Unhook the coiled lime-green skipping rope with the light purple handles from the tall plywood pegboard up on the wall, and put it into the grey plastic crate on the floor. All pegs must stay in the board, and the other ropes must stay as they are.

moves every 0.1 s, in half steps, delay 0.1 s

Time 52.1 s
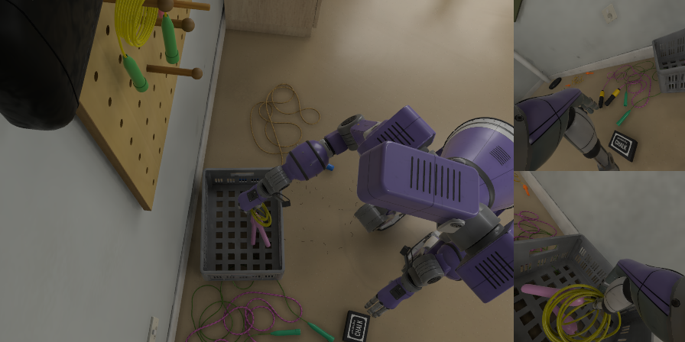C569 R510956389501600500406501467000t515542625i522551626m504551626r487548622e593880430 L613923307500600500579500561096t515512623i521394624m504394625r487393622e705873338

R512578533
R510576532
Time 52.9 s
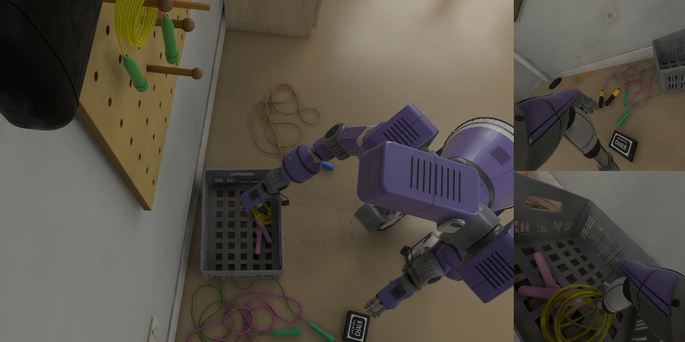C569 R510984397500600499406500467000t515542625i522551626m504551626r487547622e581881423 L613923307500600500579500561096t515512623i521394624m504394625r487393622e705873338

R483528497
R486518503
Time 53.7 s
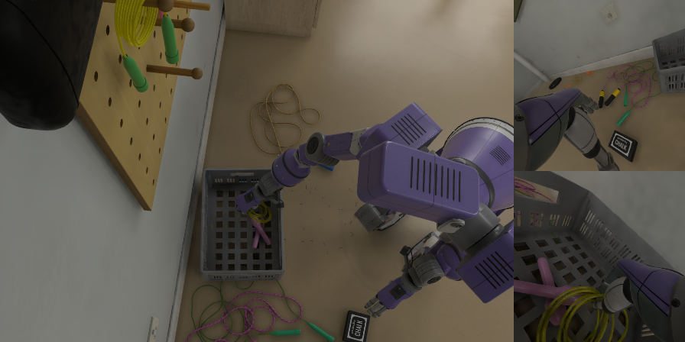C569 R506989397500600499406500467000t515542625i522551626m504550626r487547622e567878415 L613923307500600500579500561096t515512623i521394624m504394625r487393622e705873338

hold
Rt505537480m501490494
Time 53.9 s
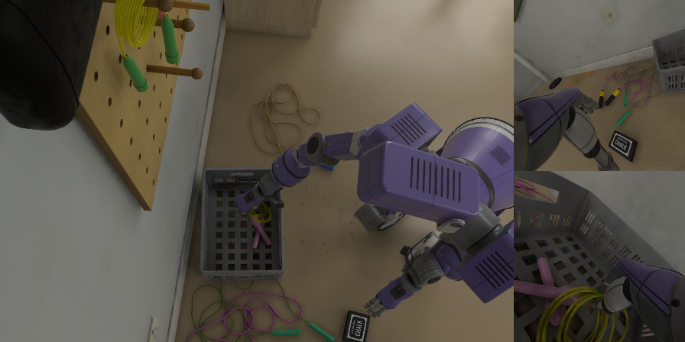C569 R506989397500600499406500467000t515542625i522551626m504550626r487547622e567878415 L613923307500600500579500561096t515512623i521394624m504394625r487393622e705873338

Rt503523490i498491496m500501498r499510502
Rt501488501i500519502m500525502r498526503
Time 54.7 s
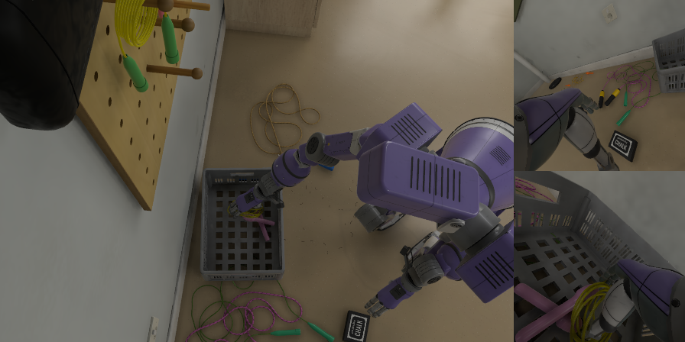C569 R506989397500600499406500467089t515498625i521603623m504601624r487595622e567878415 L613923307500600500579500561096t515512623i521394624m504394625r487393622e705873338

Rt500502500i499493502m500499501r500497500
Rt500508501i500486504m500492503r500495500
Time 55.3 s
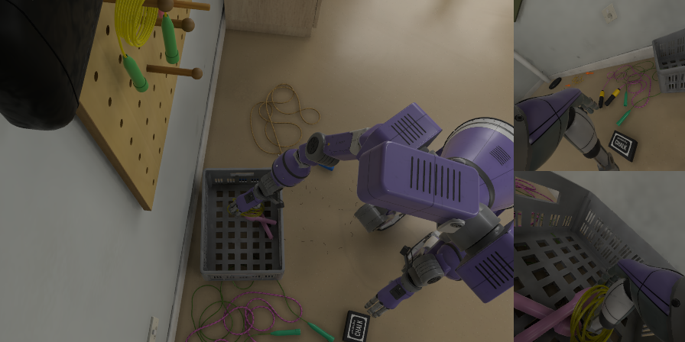C569 R506989397500600500406500467067t516510626i521592626m504592625r488592621e567878415 L613923307500600500579500561096t515512623i521394624m504394625r487393622e705873338

R502488497t500497499i500497499r500496500
R499482497t500497499r500497500
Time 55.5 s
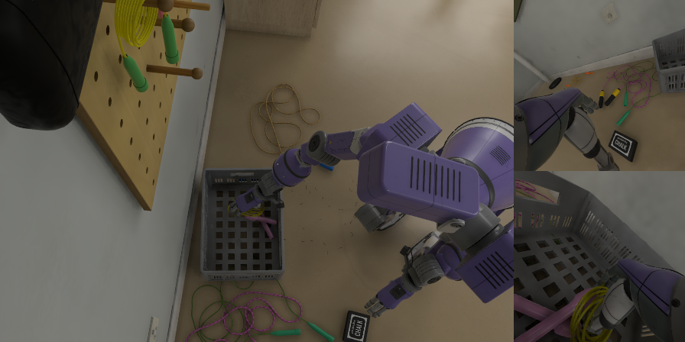C569 R506988396500600500406500467067t515509625i521590626m504591625r488589621e568879416 L613923307500600500579500561096t515512623i521394624m504394625r487393622e705873338

R499474502r500497500
R498464503t500499500i499497500m500499500r500496500
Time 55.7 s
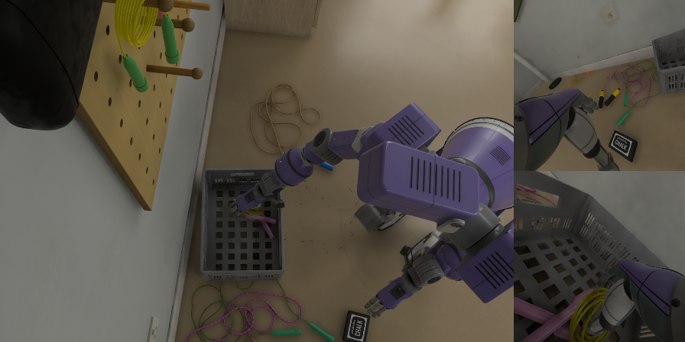C569 R506986396501600499406500467068t515507625i521590625m504590625r488587621e572880418 L613923307500600500579500561096t515512623i521394624m504394625r487393622e705873338

R499456502
R499452502t500494500i500504500m501503500r500508500
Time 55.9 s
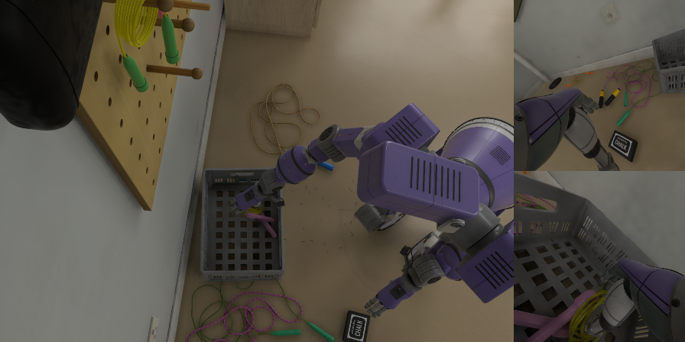C569 R506981396501600500406500467068t515506625i521589625m504590625r488585621e577880421 L613923307500600500579500561096t515512623i521394624m504394625r487393622e705873338

R499454502t500491500i500510500m501508500r500512500
R497466501i500510500m501509500
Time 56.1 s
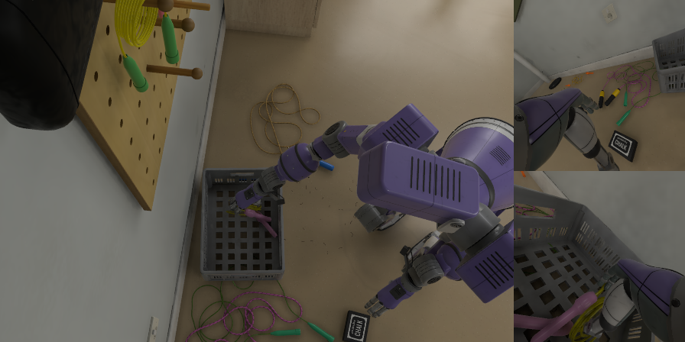C569 R506976397500600500406500467073t515503625i521591625m504592625r488589622e581880424 L613923307500600500579500561096t515512623i521394624m504394625r487393622e705873338

R498480499i500507500m500506500
hold
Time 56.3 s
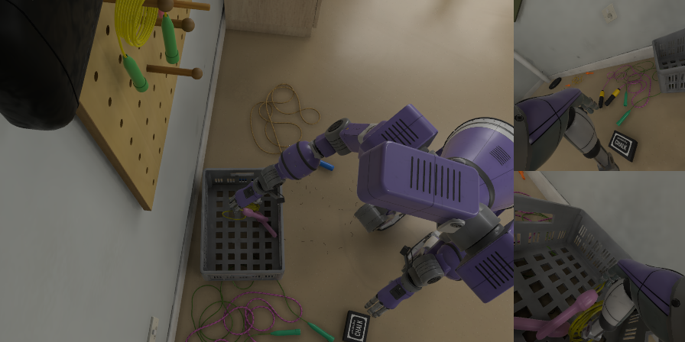C569 R505973397500600500406500467085t515498625i521598625m504598625r488596622e583880426 L613923307500600500579500561096t515512623i521394624m504394625r487393622e705873338

hold
Rm500499500
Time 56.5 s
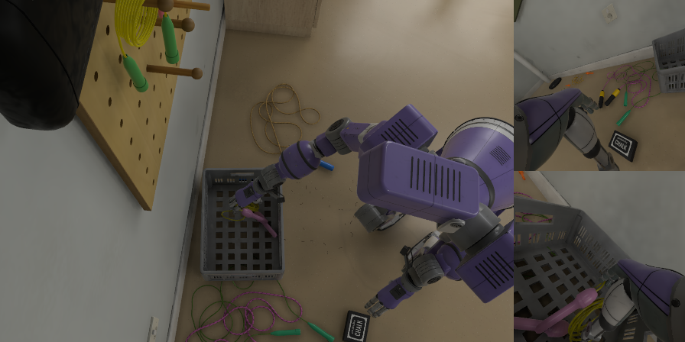C569 R506972397501600500406500467087t515497625i521599626m504600625r488596621e584880427 L613923307500600500579500561096t515512623i521394624m504394625r487393622e705873338

Ri499499499m500498500
Ri499498499m501497500
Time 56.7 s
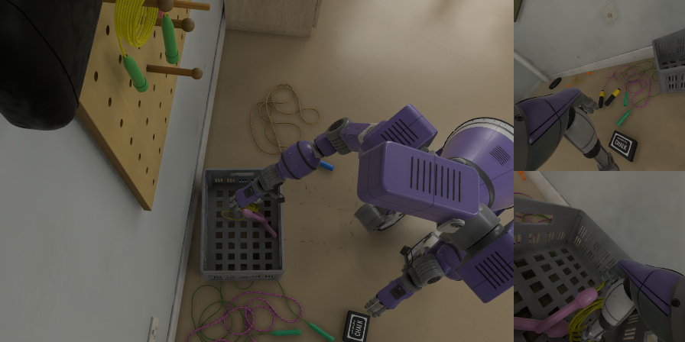C569 R506972397501600500406500467087t515497625i521599626m504599625r488596621e584880427 L613923307500600500579500561096t515512623i521394624m504394625r487393622e705873338

hold
Ri499499500m501498500
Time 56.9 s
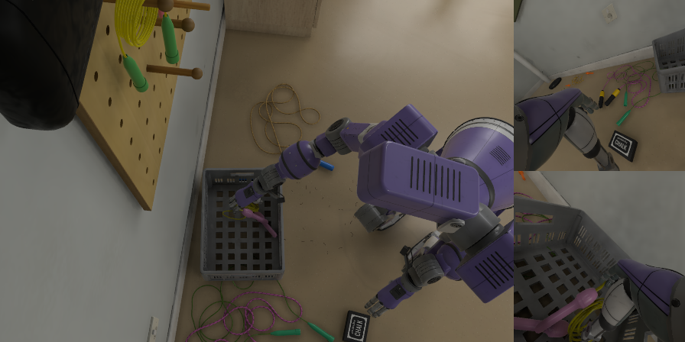C569 R506972397501600499406500467085t515497625i521597625m504597625r488596621e584880427 L613923307500600500579500561096t515512623i521394624m504394625r487393622e705873338

hold
Rm500498500
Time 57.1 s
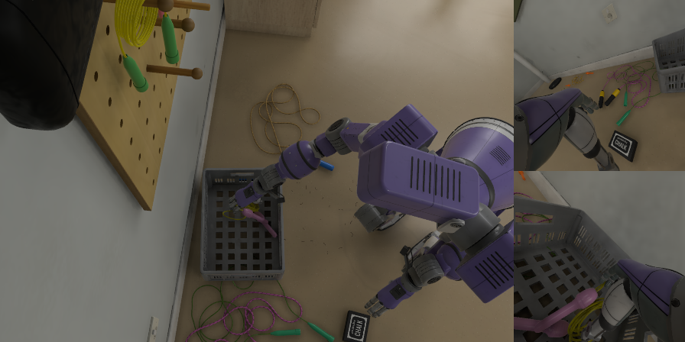C569 R506972397500600499406500467084t515497625i521597625m504597625r488596621e584880427 L613923307500600500579500561096t515512623i521394624m504394625r487393622e705873338

hold
hold
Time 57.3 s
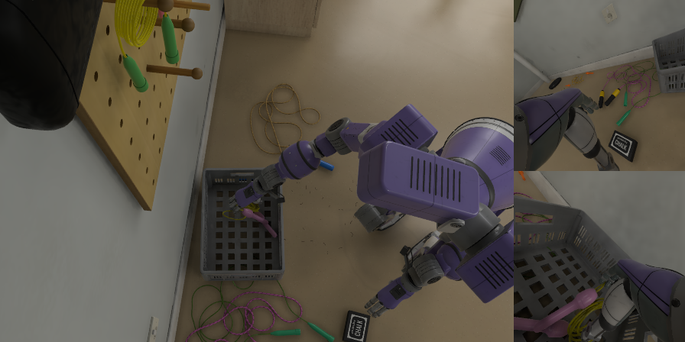C569 R506972397500600499406500467084t515497625i521596625m504596625r488596621e584880427 L613923307500600500579500561096t515512623i521394624m504394625r487393622e705873338

Ri500499500
Ri501500500m500499500
Rt500499500i499502501m500491499r500497500
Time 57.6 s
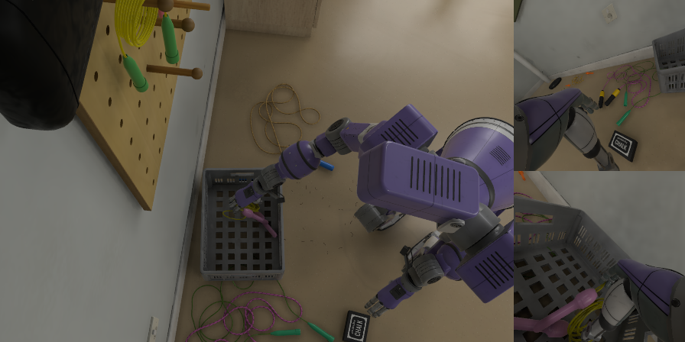C569 R506972397500600499406500467083t515497625i521596625m504596625r488596621e584880427 L613923307500600500579500561096t515512623i521394624m504394625r487393622e705873338

Rt500496500i497506500m500472490r500480496
Rt500492499i495508499m501455469r501454479
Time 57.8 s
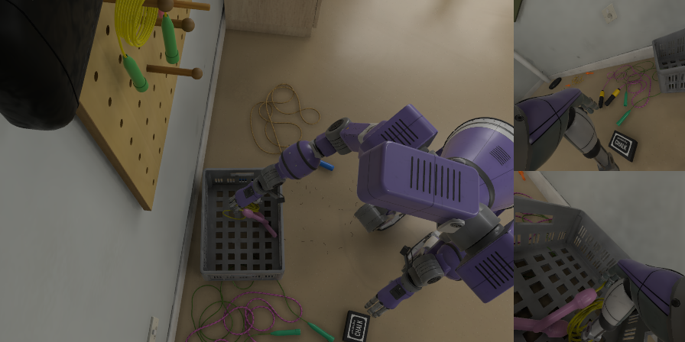C569 R506972397500600499406500467083t515497625i521597625m504593625r488596621e584880427 L613923307500600500579500561096t515512623i521394624m504394625r487393622e705873338

Rt500492498i495507498m502460456r502451455
Rm501479466r502469452
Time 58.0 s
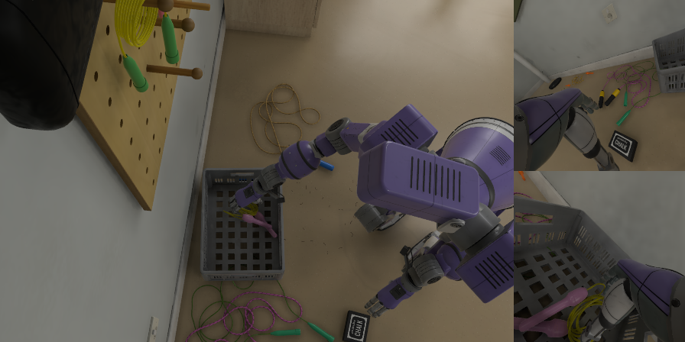C569 R506972397500600499406500467073t515491624i517603625m505556603r488559608e584880427 L613923307500600500579500561096t515512623i521394624m504394625r487393622e705873338

Rm501494481
Rm501499492r501499488
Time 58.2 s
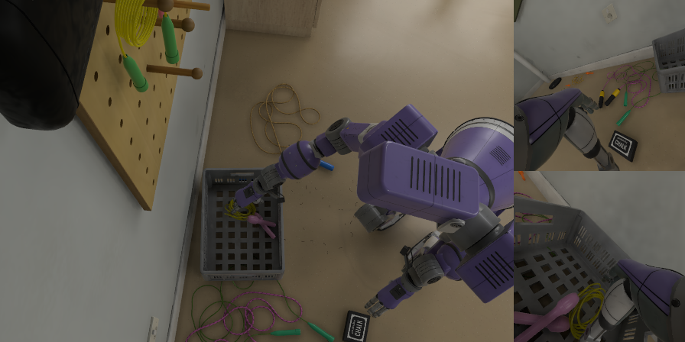C569 R506972397500600499406500467072t515488623i515606624m505544582r489541579e584880427 L613923307500600500579500561096t515512623i521394624m504394625r487393622e705873338

hold
hold
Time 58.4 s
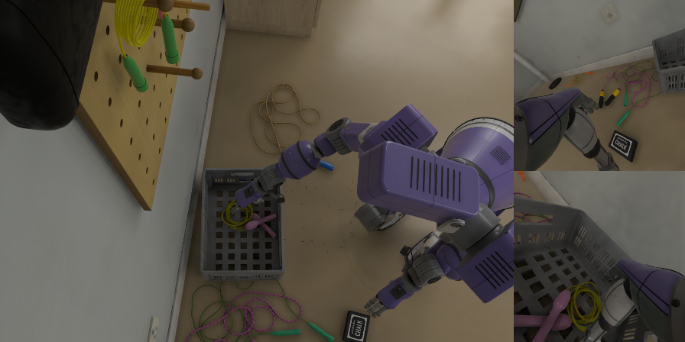C569 R506972397500600499406500467072t515488623i515606624m506544575r490540567e584880427 L613923307500600500579500561096t515512623i521394624m504394625r487393622e705873338

Rr500500499
hold
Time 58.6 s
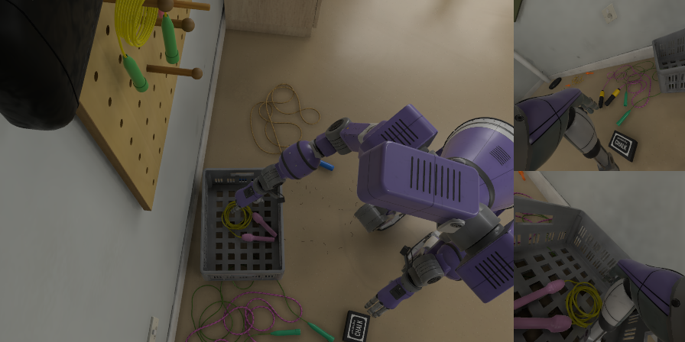C569 R506972397500600499406500467072t515488623i515606624m506543574r490540567e584880427 L613923307500600500579500561096t515512623i521394624m504394625r487393622e705873338

hold
hold
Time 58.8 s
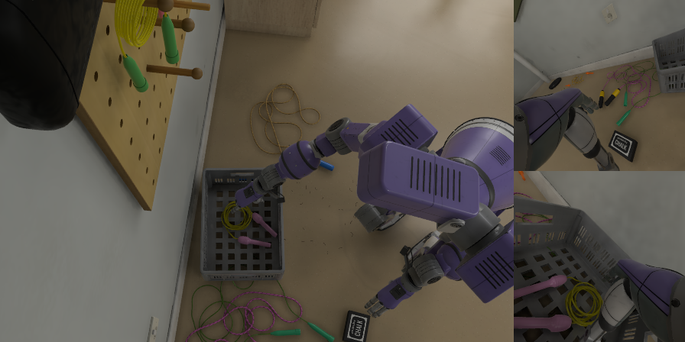C569 R506972397500600499406500467072t515488623i515606624m506543574r490540566e584880427 L613923307500600500579500561096t515512623i521394624m504394625r487393622e705873338

hold
R500498500
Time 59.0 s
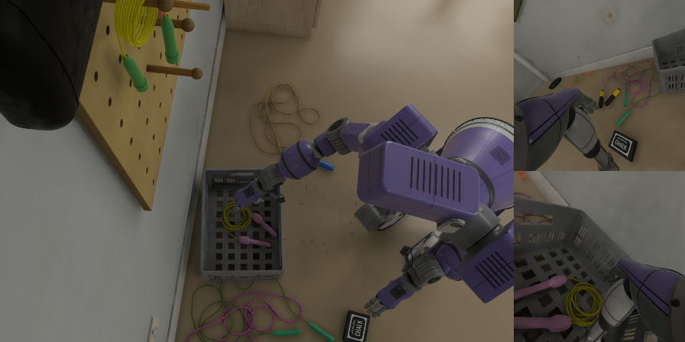C569 R506972397500600499406500467072t515488623i515606624m506543574r490540566e584880427 L613923307500600500579500561096t515512623i521394624m504394625r487393622e705873338

R500484500
R500468500
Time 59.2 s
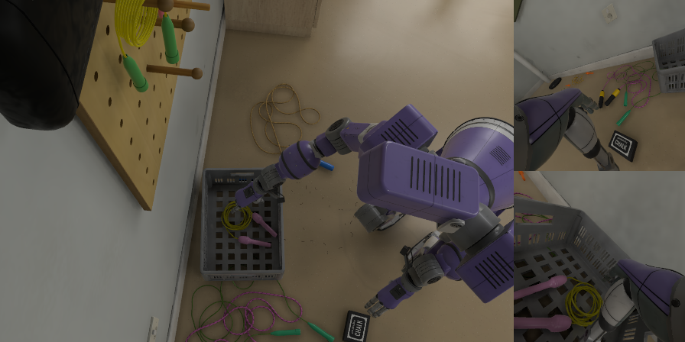C569 R506972397500600499406500467072t515488623i515606624m506543574r490540566e584880427 L613923307500600500579500561096t515512623i521394624m504394625r487393622e705873338

R500448500
R500434500
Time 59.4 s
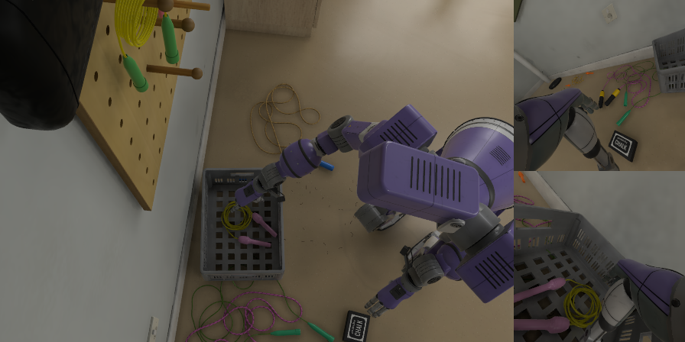C569 R506968397500600499406500467072t515488623i515606624m506543574r490540566e585879429 L613923307500600500579500561096t515512623i521394624m504394625r487393622e705873338

R500420500
R501412498500500500500
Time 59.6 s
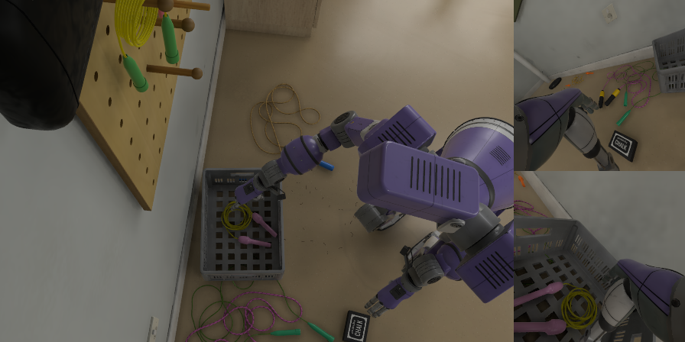C569 R506957397500600500406500467072t515488623i515606624m506543574r490540566e589877434 L613923307500600500579500561096t515512623i521394624m504394625r487393622e705873338

R501414498
R503426499
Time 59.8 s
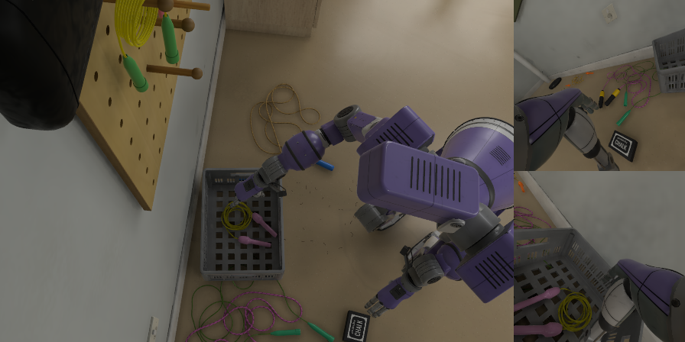C569 R506950396500600500406500467072t515488623i515606624m506543574r490540566e590876436 L613923307500600500579500561096t515512623i521394624m504394625r487393622e705873338

R503442499
R501462498
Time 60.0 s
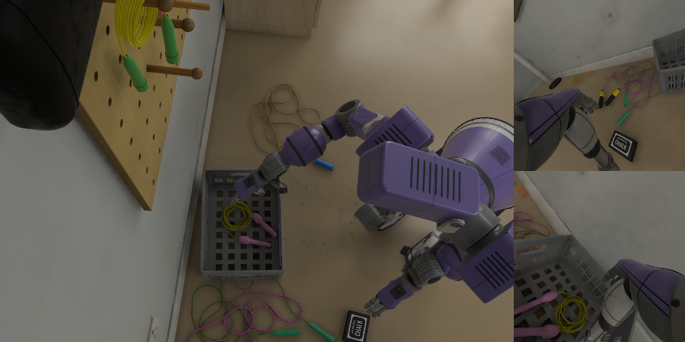C569 R506942396500600500406500467072t515488623i515606624m506543574r490540566e591873439 L613923307500600500579500561096t515512623i521394624m504394625r487393622e705873338

R500480500
R500494500
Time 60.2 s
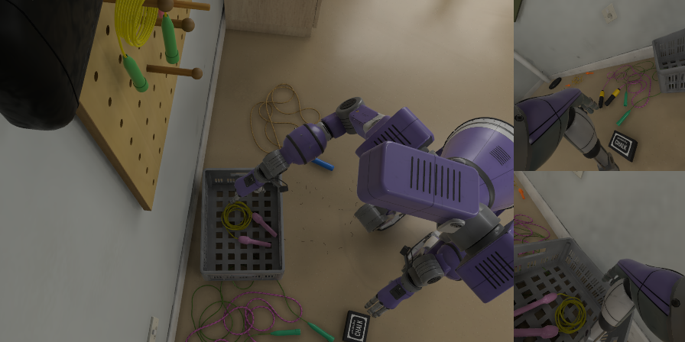C569 R506939396500600500406500467072t515488623i515606624m506543574r490540566e591872441 L613923307500600500579500561096t515512623i521394624m504394625r487393622e705873338

hold
hold
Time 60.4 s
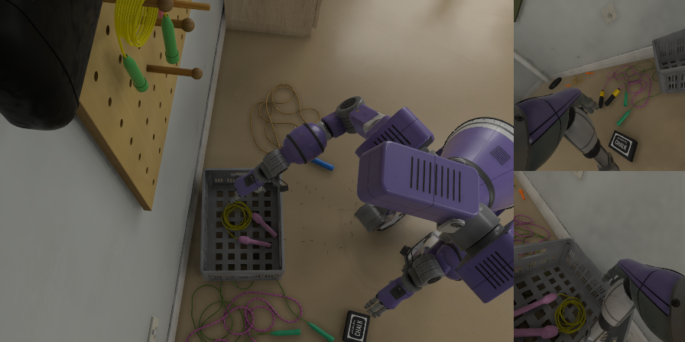C569 R506938396500600500406500467072t515488623i515606624m506543574r490540566e592872442 L613923307500600500579500561096t515512623i521394624m504394625r487393622e705873338

hold
hold
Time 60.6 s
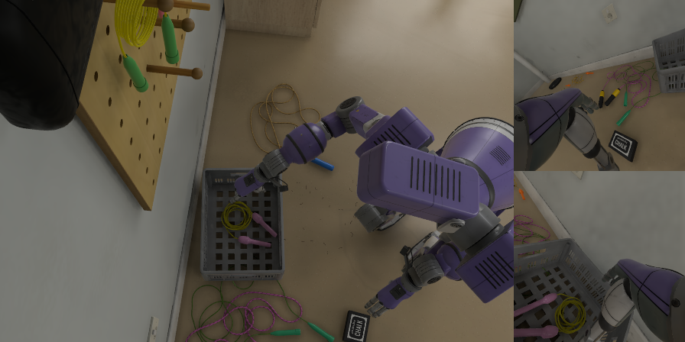C569 R506939396500600500406500467072t515488623i515606624m506543574r490540566e591872442 L613923307500600500579500561096t515512623i521394624m504394625r487393622e705873338

hold
hold
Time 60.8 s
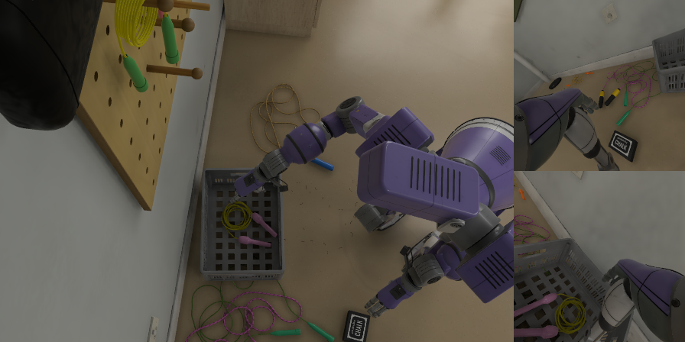C569 R506939396500600500406500467072t515488623i515606624m506543574r490540566e591872442 L613923307500600500579500561096t515512623i521394624m504394625r487393622e705873338

hold
hold
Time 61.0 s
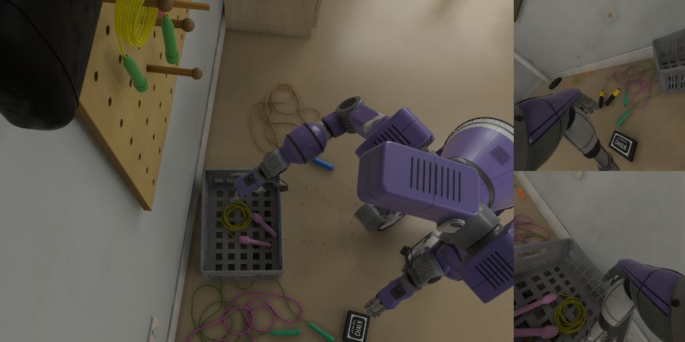C569 R506939396500600500406500467072t515488623i515606624m506543574r490540566e591872441 L613923307500600500579500561096t515512623i521394624m504394625r487393622e705873338

done
